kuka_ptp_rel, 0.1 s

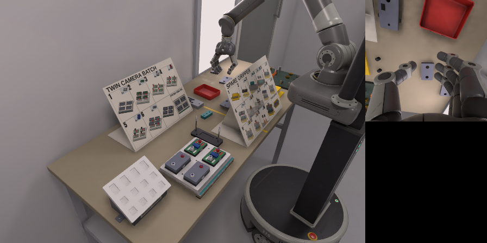R joints 15 37 24 101 -34 55 -15, 612 34 118, -1 0 -100, 95 31 -1, 46, tips 0 -36 176, 30 34 178, 0 33 178, -30 34 178. Torso joints 765. Base. Camera -234 1160 739, 59 -55 -59, -68 -73 0

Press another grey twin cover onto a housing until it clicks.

PTP_REL {A1 1.19, A2 1.78, A3 -0.58, A4 -1.88, A5 -0.23, A6 0.09, A7 -2.12}
GRIP(46.8)
